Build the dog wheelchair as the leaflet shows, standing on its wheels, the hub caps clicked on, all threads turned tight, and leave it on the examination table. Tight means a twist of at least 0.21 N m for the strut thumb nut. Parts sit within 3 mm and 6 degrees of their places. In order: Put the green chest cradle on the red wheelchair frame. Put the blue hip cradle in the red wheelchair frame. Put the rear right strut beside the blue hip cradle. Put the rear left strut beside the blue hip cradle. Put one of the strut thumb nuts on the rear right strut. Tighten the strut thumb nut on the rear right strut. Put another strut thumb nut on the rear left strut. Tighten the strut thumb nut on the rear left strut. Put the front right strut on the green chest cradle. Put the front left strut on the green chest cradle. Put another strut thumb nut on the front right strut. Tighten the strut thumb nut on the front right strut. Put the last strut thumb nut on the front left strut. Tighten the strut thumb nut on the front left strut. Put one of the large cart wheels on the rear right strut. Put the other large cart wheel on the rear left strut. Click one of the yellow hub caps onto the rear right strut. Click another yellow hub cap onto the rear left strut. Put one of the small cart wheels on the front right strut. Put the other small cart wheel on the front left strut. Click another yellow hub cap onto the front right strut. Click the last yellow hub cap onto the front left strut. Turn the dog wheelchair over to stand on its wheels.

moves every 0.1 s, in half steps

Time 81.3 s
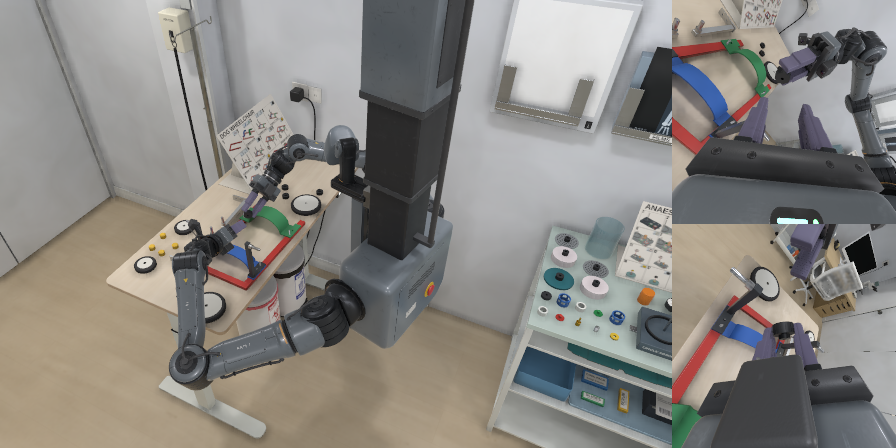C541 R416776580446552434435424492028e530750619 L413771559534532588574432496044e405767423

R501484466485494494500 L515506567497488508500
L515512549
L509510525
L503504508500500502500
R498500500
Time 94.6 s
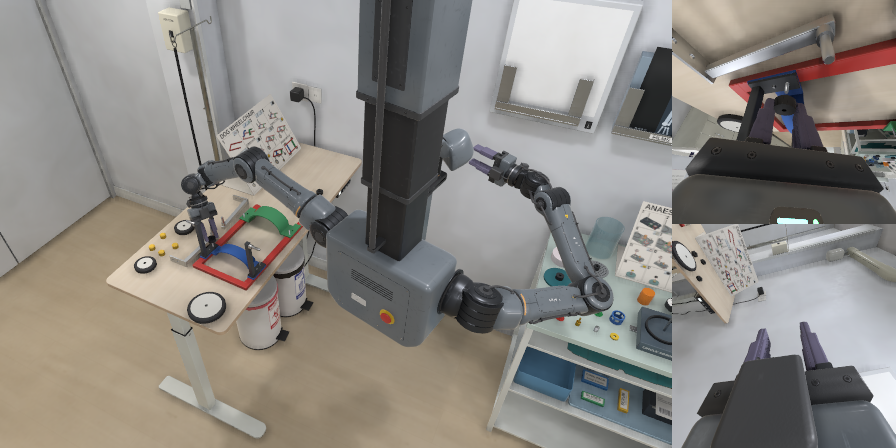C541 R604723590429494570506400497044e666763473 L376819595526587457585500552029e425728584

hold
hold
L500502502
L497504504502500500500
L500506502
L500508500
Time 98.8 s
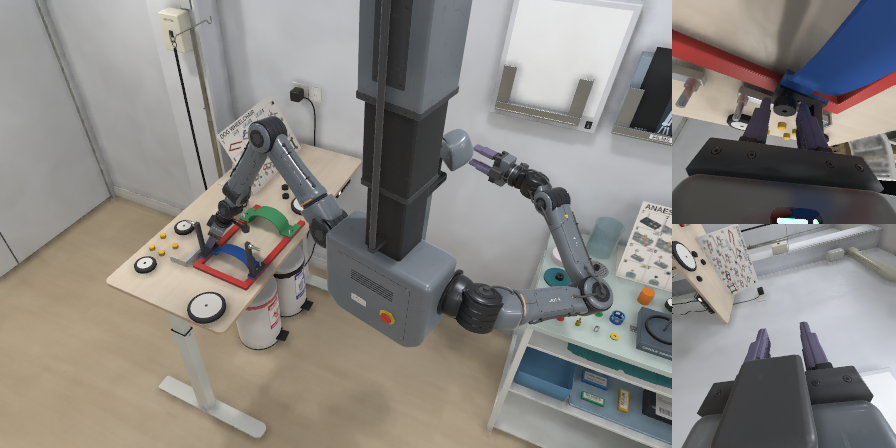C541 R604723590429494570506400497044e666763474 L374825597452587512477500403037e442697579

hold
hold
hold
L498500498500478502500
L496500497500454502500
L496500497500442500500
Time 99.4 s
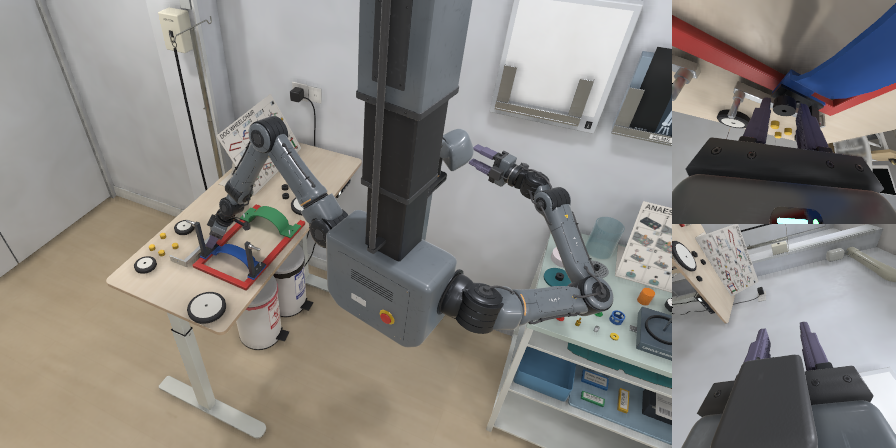C541 R604723590429494570506400497044e666763473 L374825596450587503494500400037e442698580

L499500496500434500500
L501500494500426502500
L501500494500416502500
L503502496500408500500
L505500497500404500500
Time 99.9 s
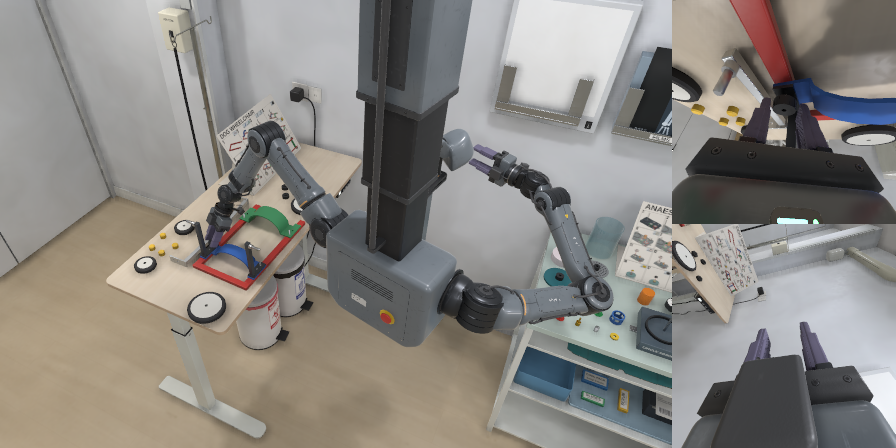C541 R604723590429494570506400497044e666763473 L374825595461587469564500423037e439706585

L505500497500402500500
L505502497500402500500
L506502497498408498500
L506500499498414498487
L506500499500422500500
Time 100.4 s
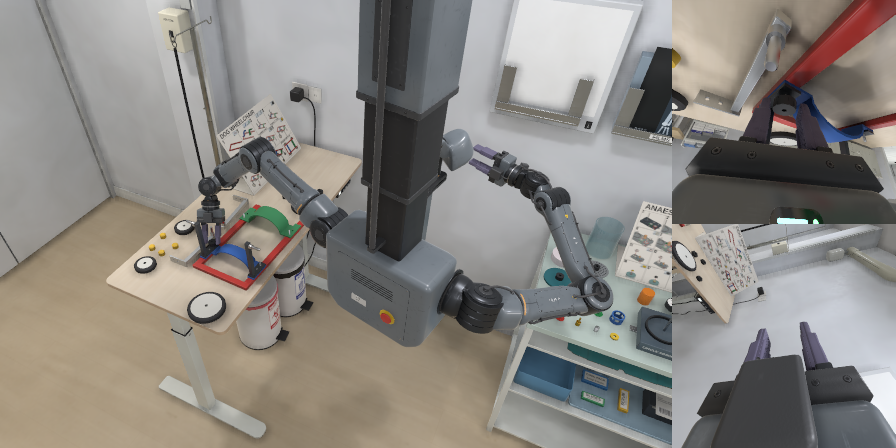C541 R604723590429494570506400497044e666763473 L375825595501587450600500502037e430722587

L506502501500430500500
L504502501500440500500
L502500500500454500500
L502500500500492500500
L498500500500532500500
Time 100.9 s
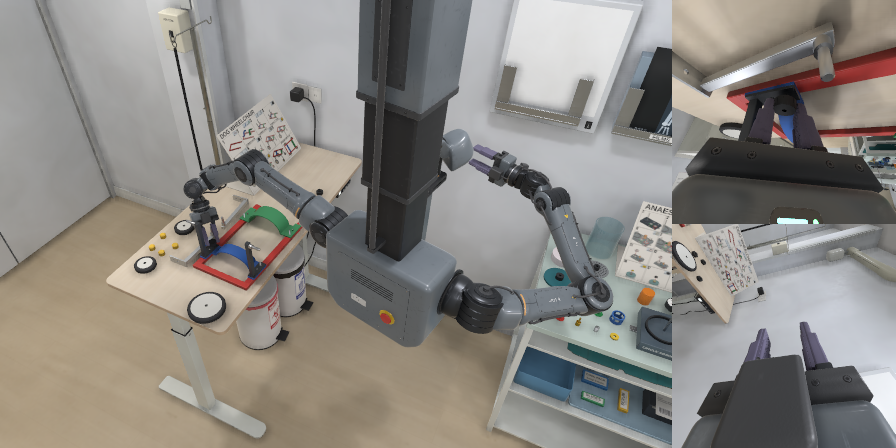C541 R604723590429494570506400497044e666763473 L376825595523587456589500545029e425730585

L498500498500554500493
L496500499500564500504e519464507
L496500499500572500500
L496500499500580500500
L494500501500586498500
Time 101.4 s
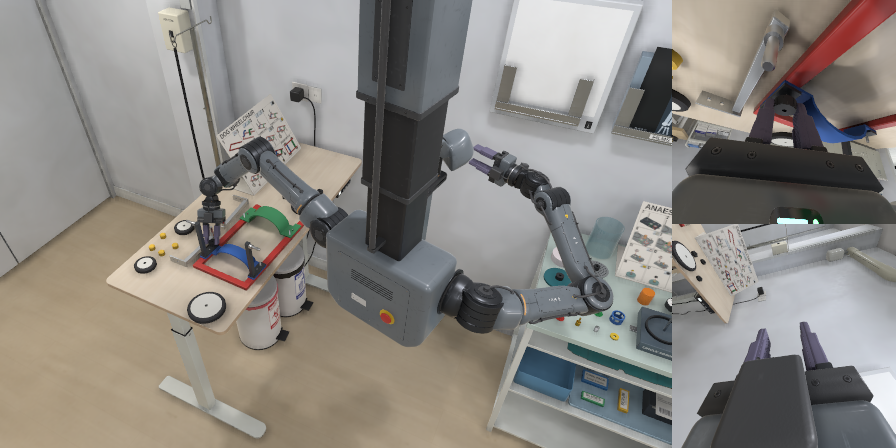C541 R604723590429494570506400497044e666763473 L375825594492587451599501484029e431719586

L494500501500590498500
L496500501500594500500
L495500503498592500500
L497500504498586498500
L497500504498582498500
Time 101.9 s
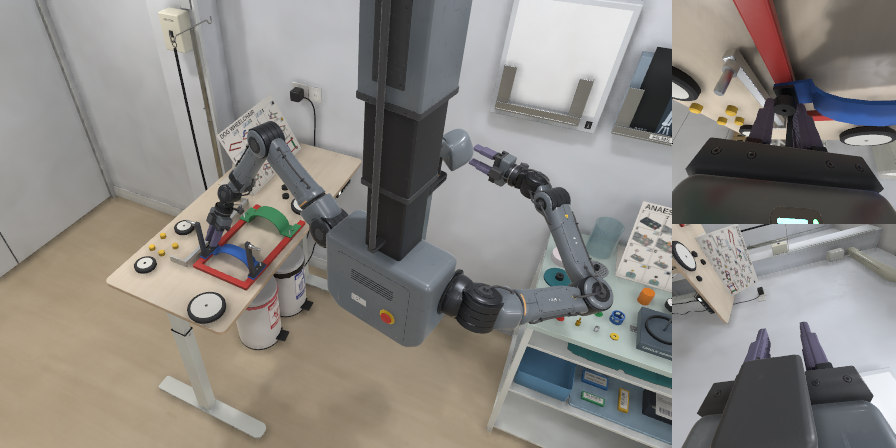C541 R604723590429494570506400497044e666763474 L374825595457587475551501414029e440704584

L497500504498574500500
L499500504498564500510
L499500504498556500508
L500500502498548500500
L500500502498528500500
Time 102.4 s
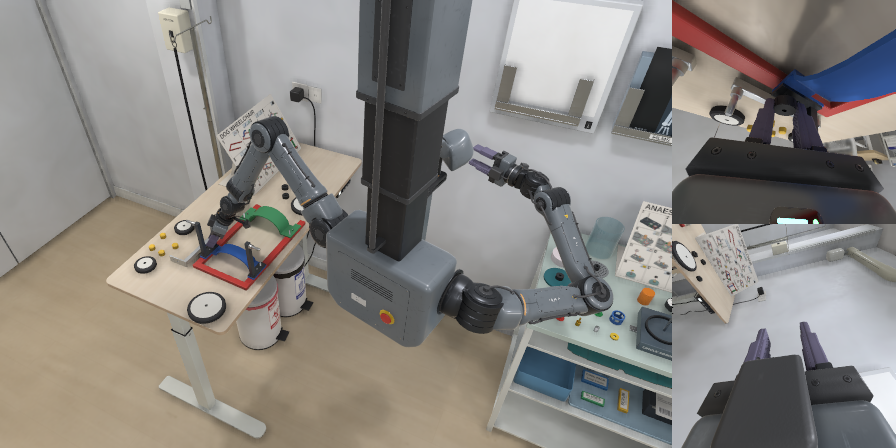C541 R604723590429494570506400497044e666763474 L373825596450586504493500400029e443698581

hold
hold
hold
hold
L500500498
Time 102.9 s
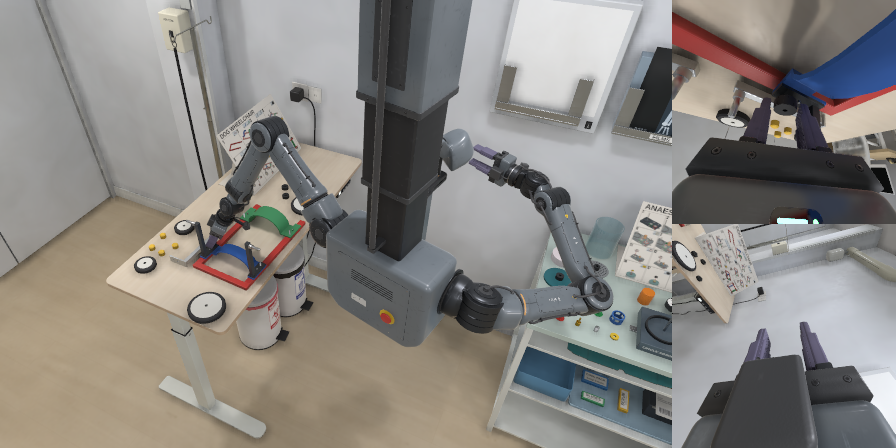C541 R604723590429494570506400497044e666763473 L373825596450586505489500401037e443698581

hold
hold
hold
L500500498500476498500e494502497
L500500498500450498500
L500500498500434500500
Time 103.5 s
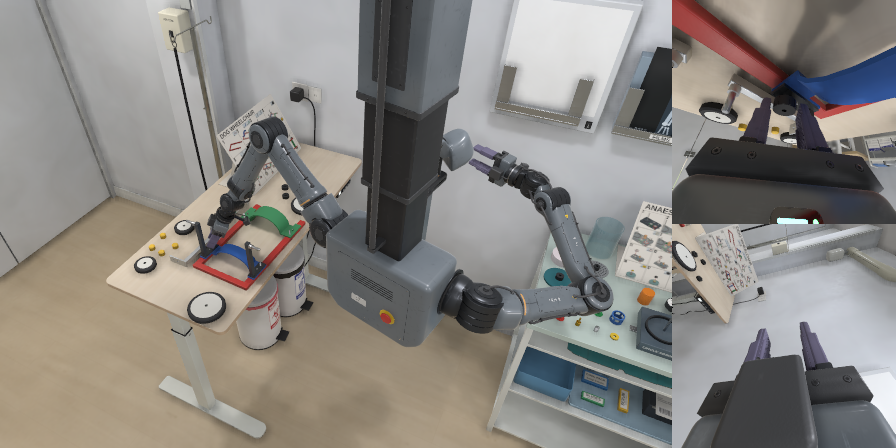C541 R604723590429494570506400497044e666763473 L373825596451587493515500401037e442699581

L501500496500424502500
L501500494500414502500
L503500494500404500500
L505500497500398500500
L505500497500394500500
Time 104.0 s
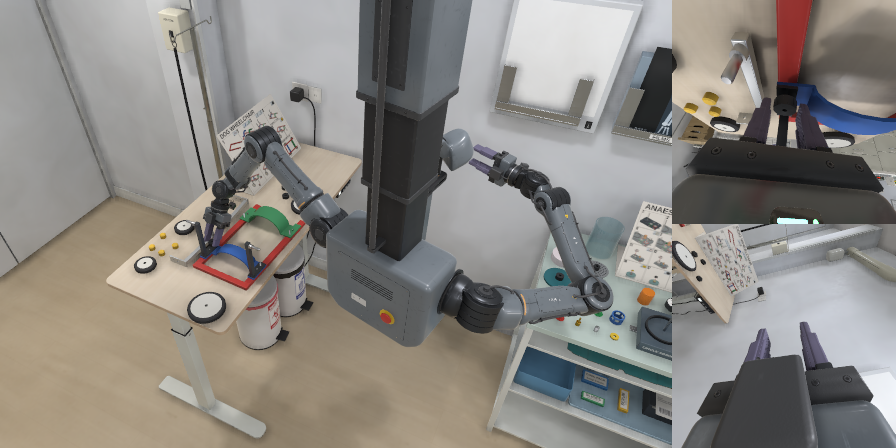C541 R604723590429494570506400497044e666763473 L374825595475587457586500450037e436710585

L506500497498396500500
L506500497498402500488
L506502499500412500500
L506502501500420500500
L504500501500432500500
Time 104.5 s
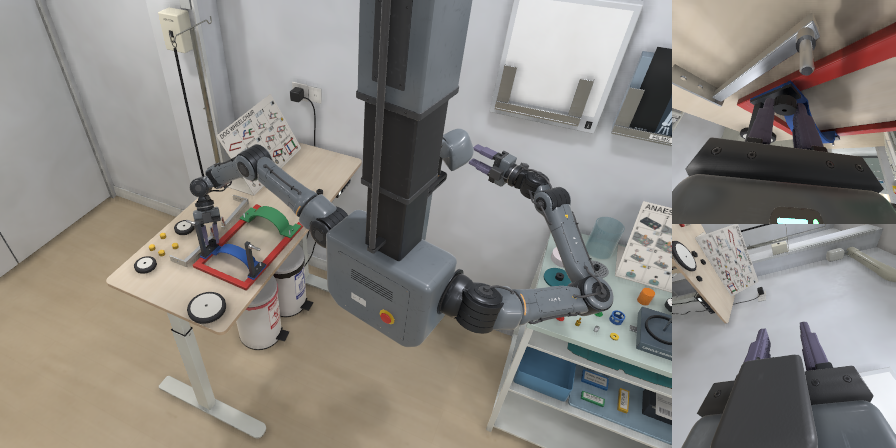C541 R604723590429494570506400497044e666763473 L376825595517587453594500534029e427727586

L504500501500448500500
L502500500500488500494
L498500498500530500500
L496500497500554500500
L496500497500564500500
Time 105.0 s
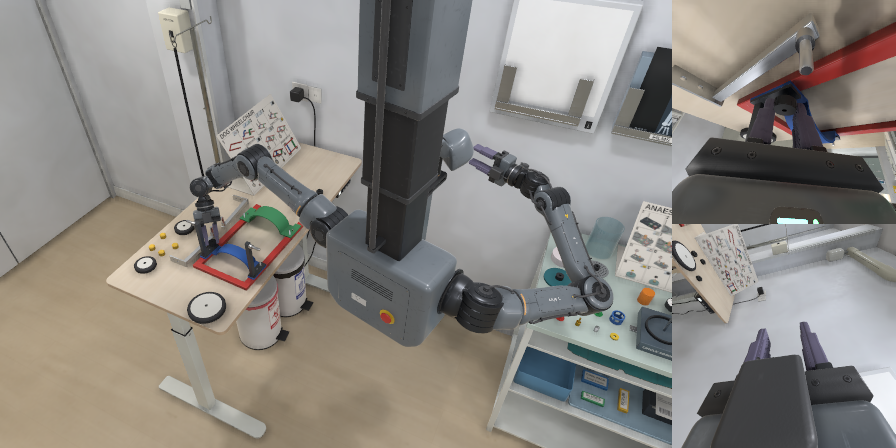C541 R604723590429494570506400497044e666763473 L376825595510587451598500521028e428727586

L496500499500572500500e522456503
L496500499500578498500
L494500499500586498500
L494500501500592498500
L494500501500592500500
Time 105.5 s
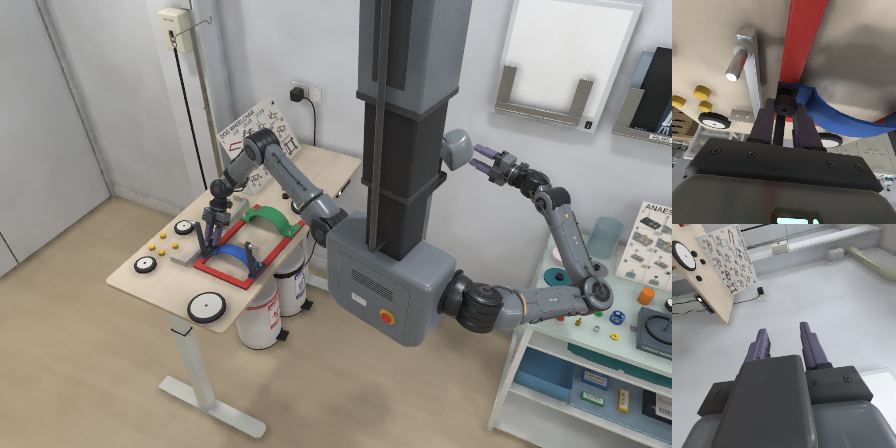C541 R604723590429494570506400497044e666763474 L374825595471587459582500443028e435712586

L495500503500590500500
L495500503498586498500
L497500504498580498500
L497500504498572500500
L497500504498566500510
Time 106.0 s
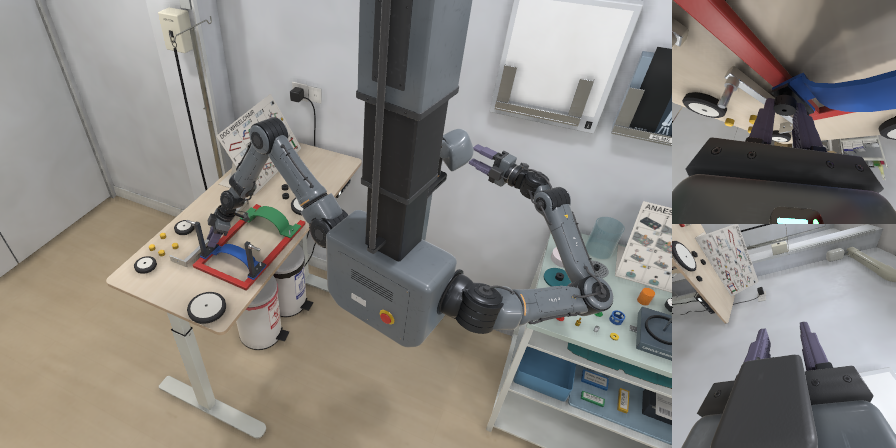C541 R604723590429494570506400497044e666763474 L373825596451587491518501402028e442700583

L500500502498558500509
L500500502498548500500
L500500500498528500500
hold
hold
hold
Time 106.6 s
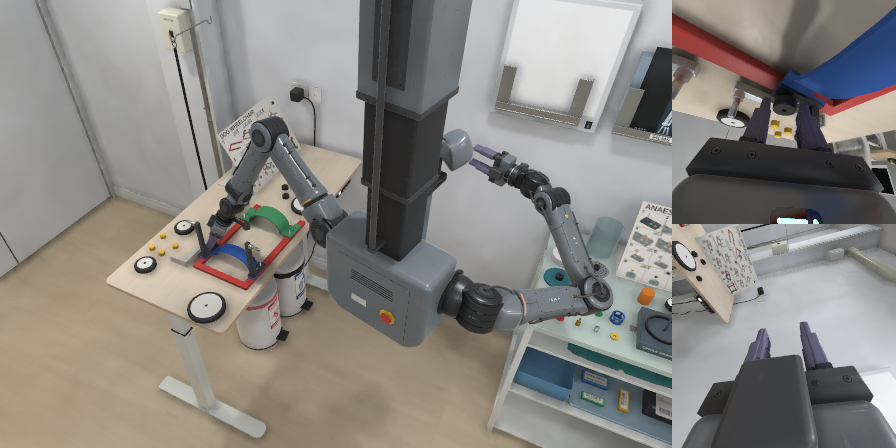C541 R604723590429494570506400497044e666763474 L373825596450586506489500401037e443698581

hold
L500500500
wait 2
L498500498500476500500e494504499
L498500498500448500500
L500500498500434500500
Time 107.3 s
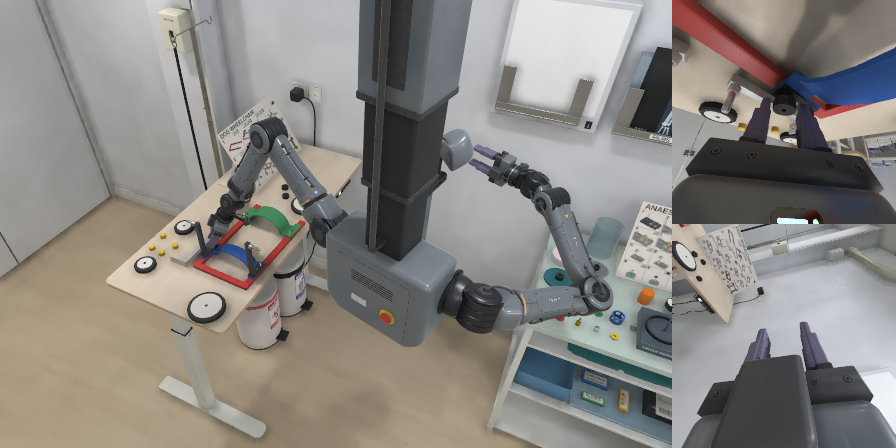C541 R604723590429494570506400497044e666763473 L373825596451587493515500401037e442699581

L501500496500424500500
L503500494500414500500
L503500494500406500500
L505500497500398500500
L506500497498394500500
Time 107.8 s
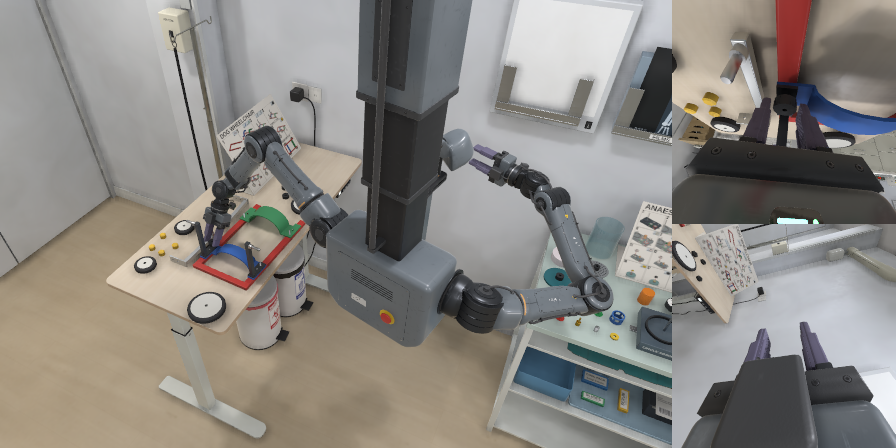C541 R604723590429494570506400497044e666763473 L374825595475587457586500449037e436709585

L506500497498396500500
L506502497500400500487
L506502499500410500500
L506500501500422500500
L504500501500432500500
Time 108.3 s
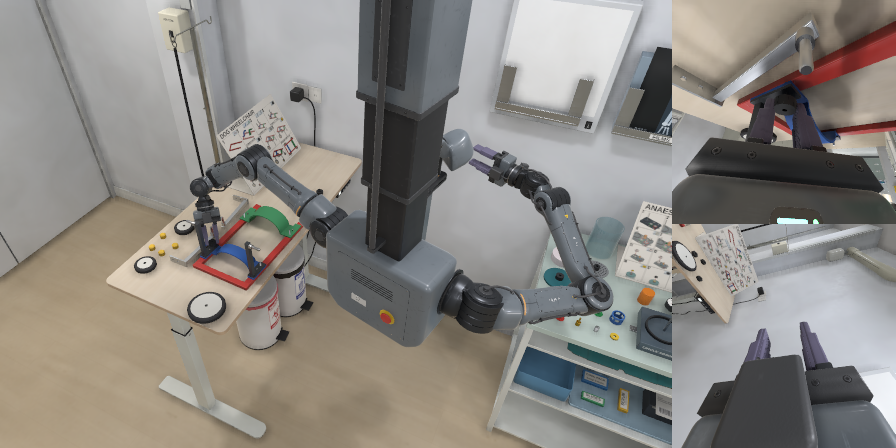C541 R604723590429494570506400497044e666763473 L376825595516587453594500533028e427727586

L504500501500446500500
L500500500500490500500
L498502500500532500495
L496502497500554500500
L496502497500562500500
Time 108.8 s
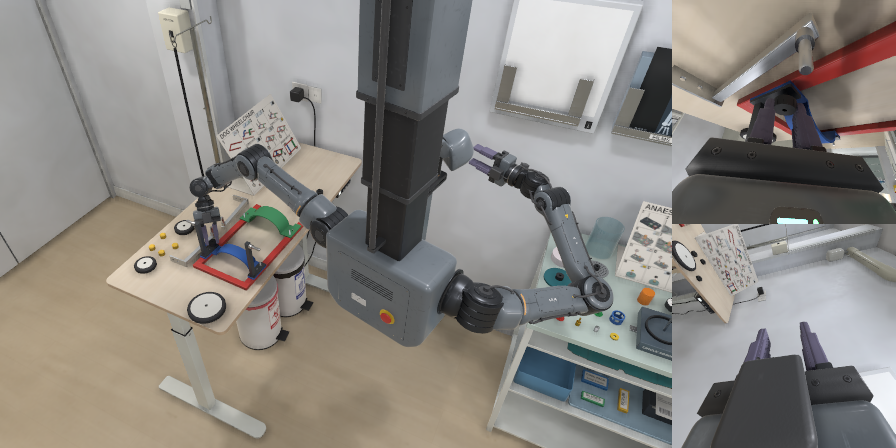C541 R604723590429494570506400497044e666763473 L376825595510587451598500521027e427727586

L496500499500572500500e522456505
L494500499500580500500
L494500499500586500500
L494500501500590500500
L494500501500592500500
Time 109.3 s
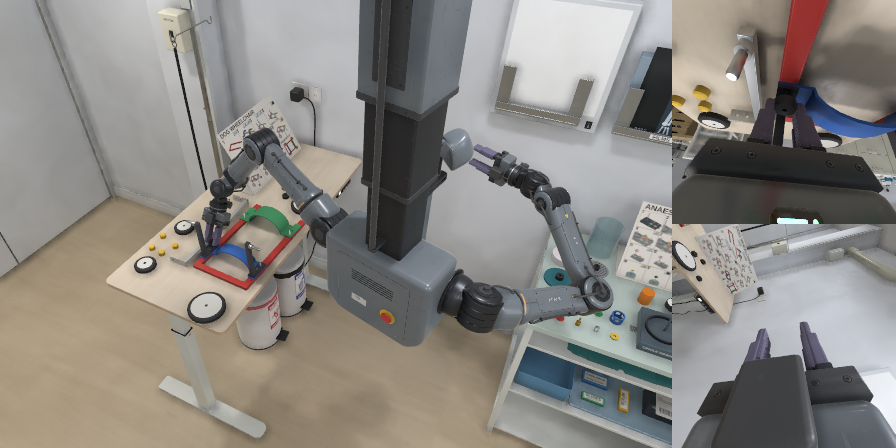C541 R604723590429494570506400497044e666763473 L374825595471587459582501443027e435712586

L495500503498592500500
L495500503498586500500
L497500504498580498500
L497500504498572498500
L499500504498564500510
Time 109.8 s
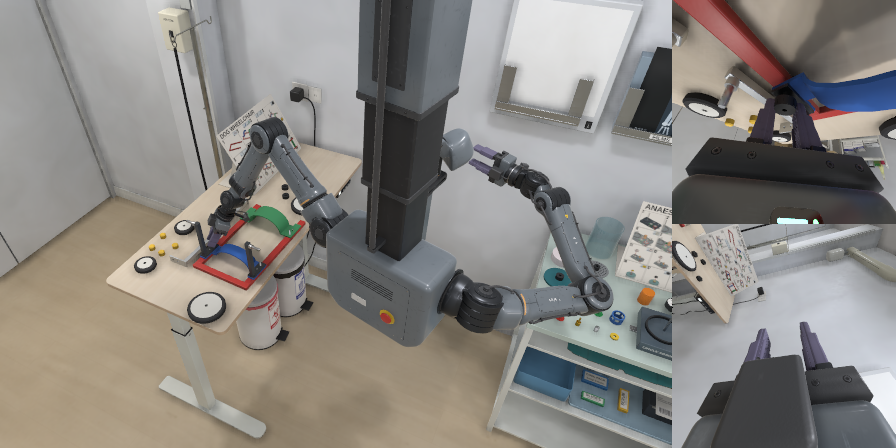C541 R604723590429494570506400497044e666763473 L373825596451586491519501402027e442700583

L500500502498558500500e502486484
L500500502498548498500
L500500500498528500500
hold
hold
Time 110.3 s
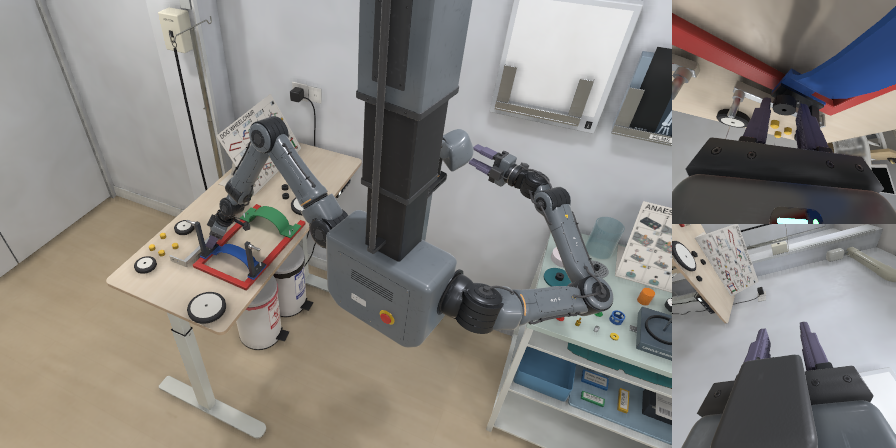C541 R604723590429494570506400497044e666763474 L373825596450586505489500401037e443698581

hold
hold
L500500498500474498500
L500500498500448498500
L500500498500434500500
L501500496500426502500
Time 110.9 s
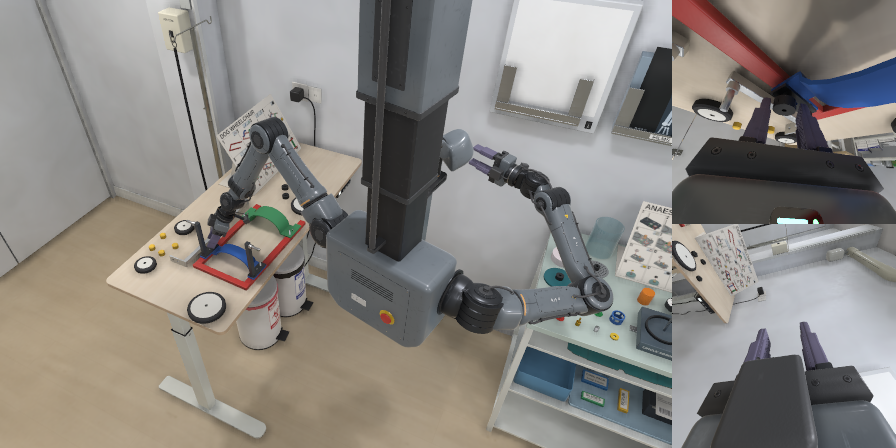C541 R604723590429494570506400497044e666763474 L374825596452587489522500402037e442700582

L501500494500414502500
L503500494500406500500
L505500497500398500500
L505500497500394500500
L506502497500396500500
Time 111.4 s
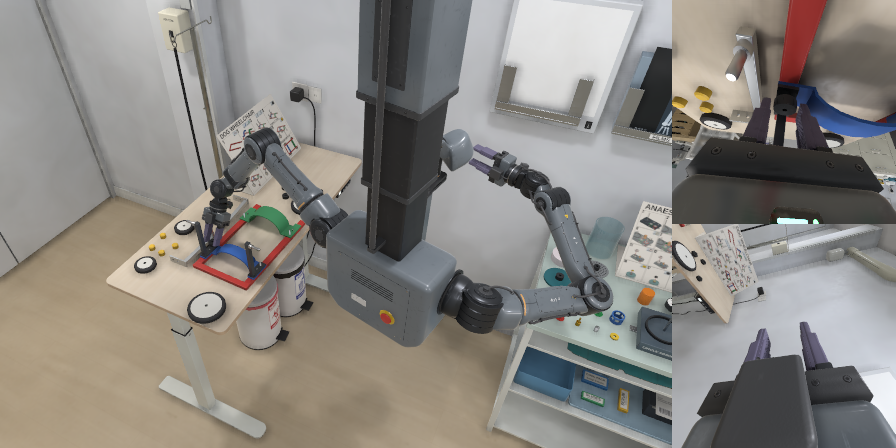C541 R604723590429494570506400497044e666763474 L374825595479587455591500459037e435713586

L506502497498400500487
L506500499498410498500
L506500501500422498500
L504500501500432500500
L504502501500446500500
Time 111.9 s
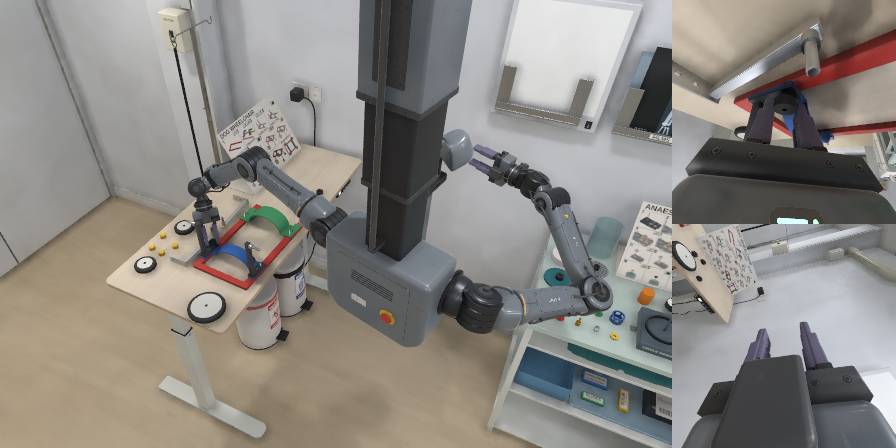C541 R604723590429494570506400497044e666763474 L376825595520586454592500539029e426729585

L500502500500488500500
L498502498500532502493
L496502497500556502504
L496502499500564500500
L496502499500572500500e522456503
